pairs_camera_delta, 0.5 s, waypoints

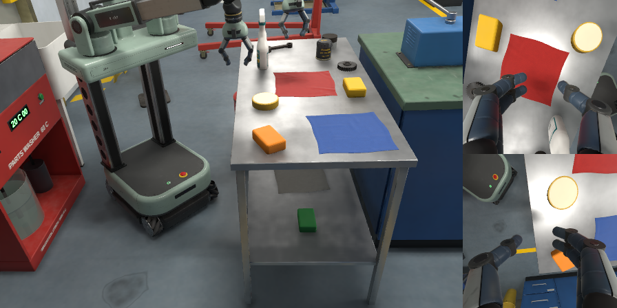R 25 -344 1420, 11 79 60, 99 -4 -14, 48, tips 0 -37 146, 12 28 147, -12 28 147. L 267 -502 1606, 15 93 35, -98 19 -8, 49, tips 0 38 146, 12 -29 147, -12 -29 147. Camera 1553, -6 -82 -57

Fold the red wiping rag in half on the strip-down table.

R: position x=+39 y=+6 z=+29 rotation rx=+3.4 ry=+19.6 rz=+11.9 grip=-17 thumb thumb_x=+0 thumb_y=+13 thumb_z=-1 index index_x=+0 index_y=-7 index_z=-1 middle middle_x=+0 middle_y=-7 middle_z=-1 | L: position x=+31 y=+124 z=+5 rotation rx=-5.0 ry=+14.7 rz=+4.6 grip=-18 thumb thumb_x=+0 thumb_y=-14 thumb_z=-2 index index_x=+0 index_y=+8 index_z=-1 middle middle_x=+0 middle_y=+8 middle_z=-1
